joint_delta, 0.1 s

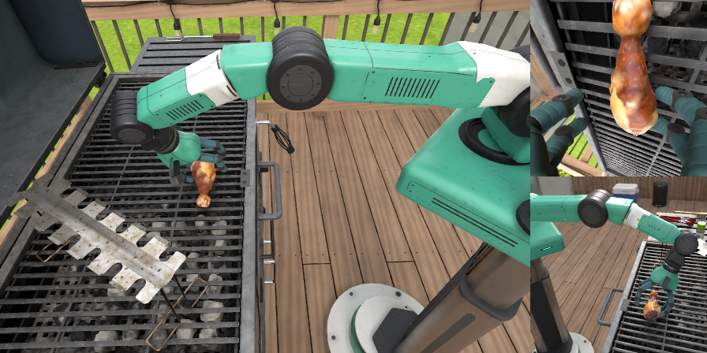R joints -44 78 37 -22 88 1, 550 343 131, 1 -51 -86, 67 65 -37, 76, tips 18 -45 147, 18 47 147, -18 46 146, -18 -45 147. Torso joints 905. Camera 52 640 686, 48 -49 -73, -72 -69 -1

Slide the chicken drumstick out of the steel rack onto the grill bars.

R489469506500528502501t500500500i500499500m500500500r500500500
